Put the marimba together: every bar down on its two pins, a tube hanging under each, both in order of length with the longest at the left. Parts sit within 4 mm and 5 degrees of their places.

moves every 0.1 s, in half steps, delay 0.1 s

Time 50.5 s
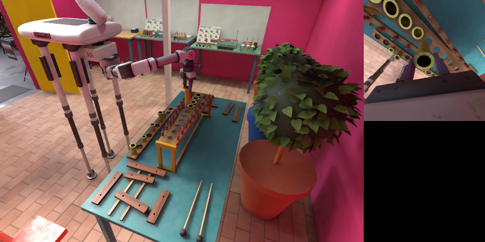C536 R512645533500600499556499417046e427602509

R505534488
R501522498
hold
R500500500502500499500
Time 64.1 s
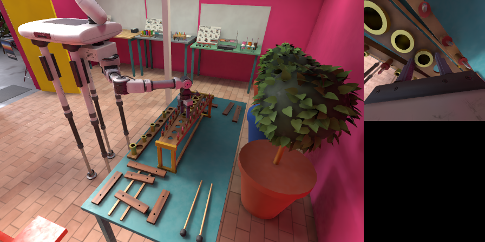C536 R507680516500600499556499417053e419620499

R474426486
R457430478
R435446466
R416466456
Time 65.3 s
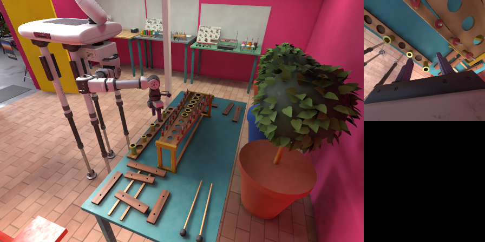C536 R461674493500600499556499417059e372617490

R409576454
R411576456498500501500
R413576455
R418574458
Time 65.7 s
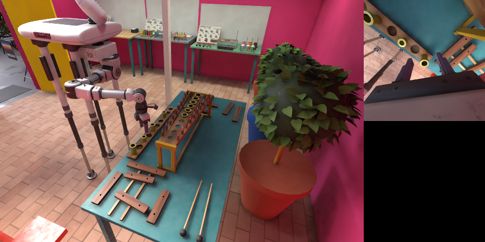C536 R442689484500600499556499417059e353625493

R430564463
R447552473
R469542486
R488536493
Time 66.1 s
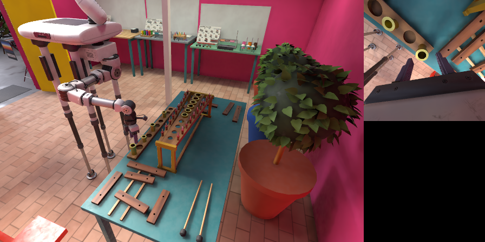C536 R427703476500600499556499417059e341631497

R498520499
hold
hold
R500500500
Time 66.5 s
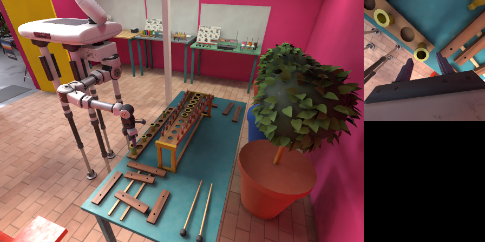C536 R426707476500600499556499417059e340633497

hold
R499508502e495514503
R493518506e493518504
R492530508
R491540506
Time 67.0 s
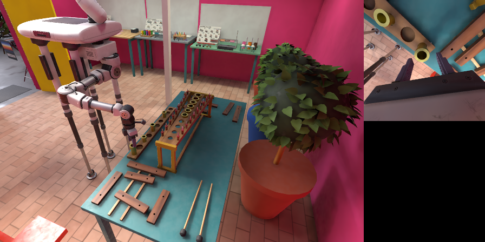C536 R425709476500600499556499417059e340635498

R495536503
R496532501
R500522500
hold
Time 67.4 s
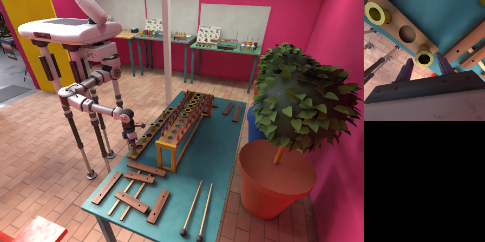C536 R424716477500600499556499417059e339638498

hold
R500500500499500498470
hold
hold
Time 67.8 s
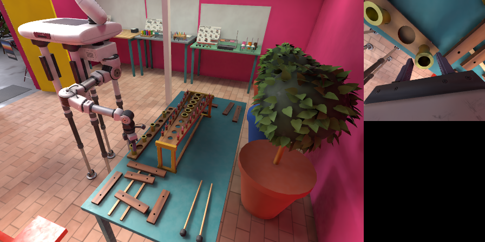C536 R424718477500600499556499417059e339639498

hold
hold
hold
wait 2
R500480500
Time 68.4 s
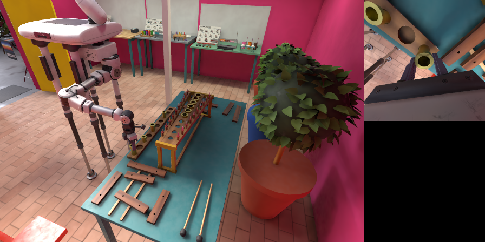C536 R424718477501600499556499417042e339639499

R500460500
R501436502
R505420503
R516398506
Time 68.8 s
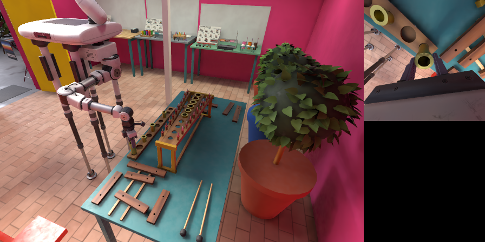C536 R424711477501600499556498417042e338635499

R529386509
R545384515e536448486
R559388519
R570396522
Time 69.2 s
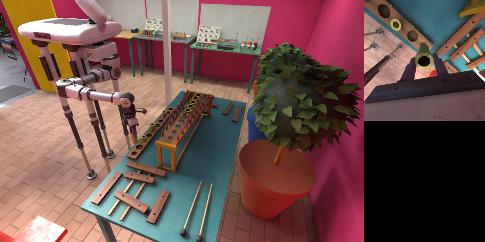C536 R430688479501600498556498417042e342624497

R580402526
R589410530502500499500
R596416532
R598424534
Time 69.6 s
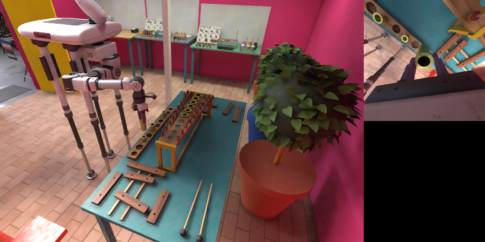C536 R446668484500600499556499417042e357613493

R603430535
R605436536500500500500
R609444535
R609460535
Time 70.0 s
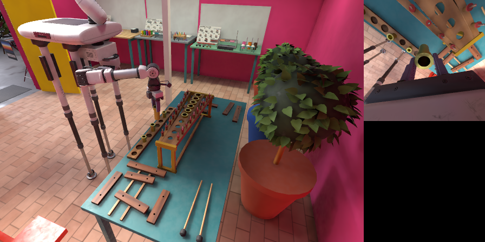C536 R467653491500600499556499417042e378605493

R607478535
R600508533
R589532530
R575544523
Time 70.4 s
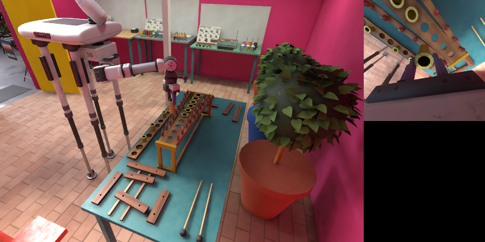C536 R489647498500600499556499417042e401602496

R559544519500500500500
R536542511
R514538505
R502522499
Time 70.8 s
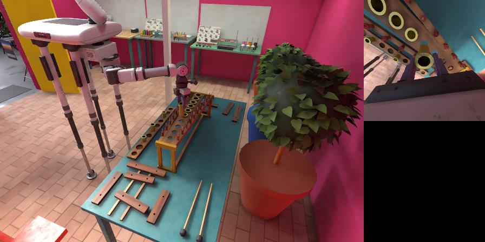C536 R502656502500600499556500417042e413607499

hold
hold
hold
R498510501
R496520501498500501500
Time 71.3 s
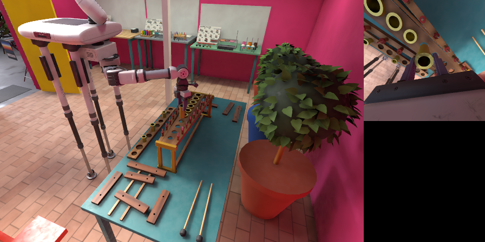C536 R502659502500600499556499417042e413608499

R496526499
R498526501
R500526500
R500530500
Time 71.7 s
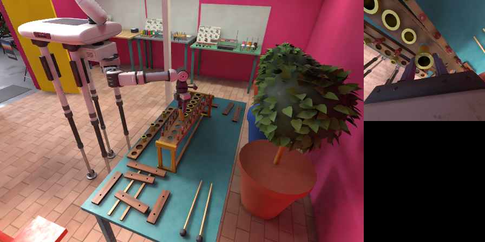C536 R502664502500600498556499417042e413610498

R500542500
R500558500
R500564500
R500562500
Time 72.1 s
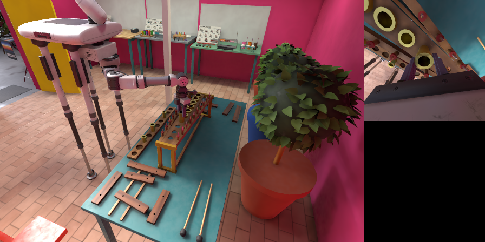C536 R502673502500600499556499417042e413615497

R500546500
R500530500
R500514500
hold
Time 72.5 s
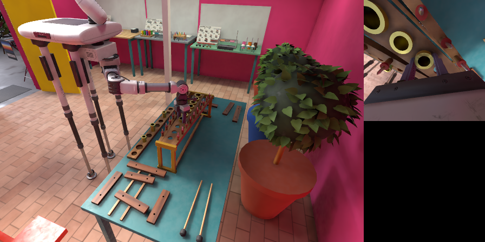C536 R502683502500600499556499417042e413619496

hold
R500500500
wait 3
R500500500500500500514
R500500500500500500509
hold
hold
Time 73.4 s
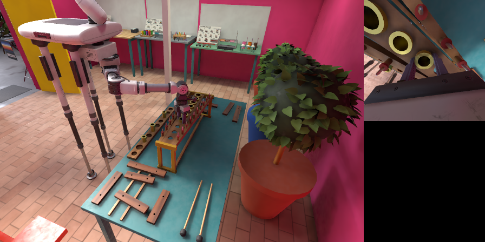C536 R502683502500600499556499417042e413620496

hold
hold
R500496500
R500482500
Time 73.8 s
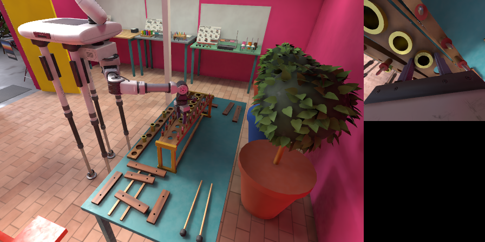C536 R501683502500600499556499417051e413620496

R499464502
R493446504
R480436512500500500506
R463434524
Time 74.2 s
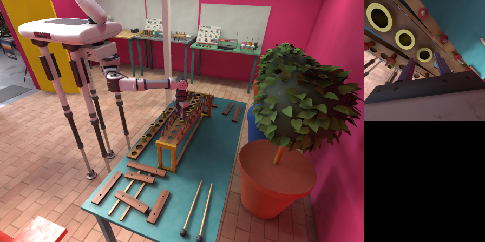C536 R501675503500600499556499417051e412616497

R442444538
R421460552
R408484558
R405514561
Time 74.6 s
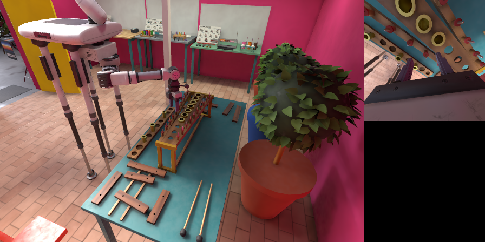C536 R487665512500600498556499417057e402609495

R408542560
R414568556
R421586552
R428596548
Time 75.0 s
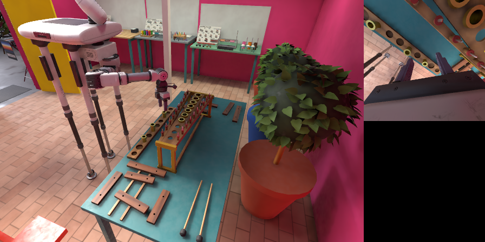C536 R469675524500600499556499417057e387609492

R435602544
R438604539500500500500
R442600538
R449590534e479548493
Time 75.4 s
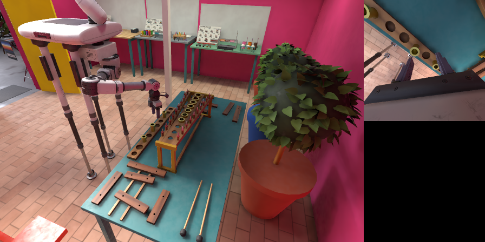C536 R455696533500600499556499417057e380617490

R462574527e491542496
R477558514e498534499
R491538505e502520499
R498520501e502510499
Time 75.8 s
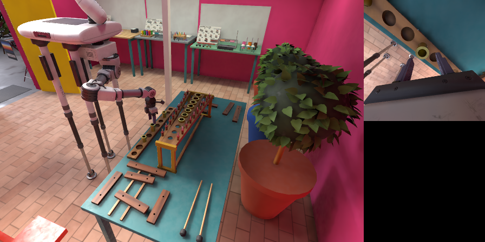C536 R448710537500600499556499417057e378626489

Re500506500
hold
hold
R499510502
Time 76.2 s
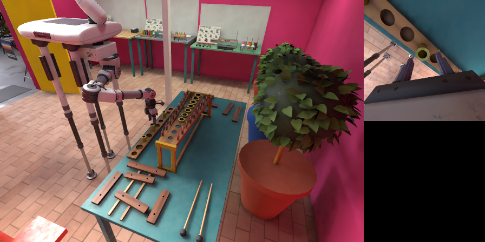C536 R448712537500600499556499417057e378628489

R497524505500498500500
R497534505
R497536505
R499534502
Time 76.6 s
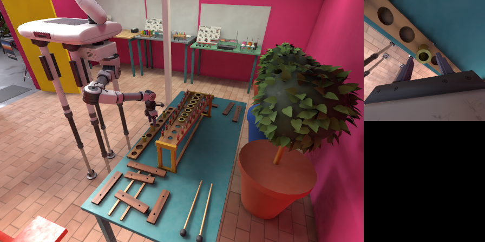C536 R448717538500600499557499418057e379630489

R500526500
R500514500
hold
hold
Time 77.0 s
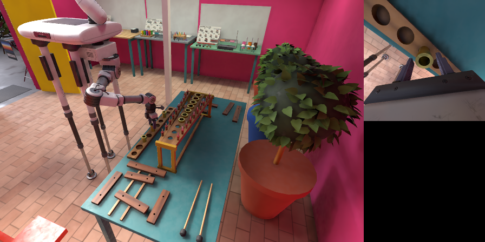C536 R448721538500600499557499418057e380633489

R500500500500500500470
hold
hold
hold
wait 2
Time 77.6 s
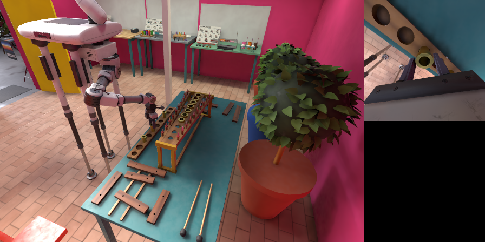C536 R448721539500600499557499418041e380633489

hold
hold
R500482500
R499460498
R505436495
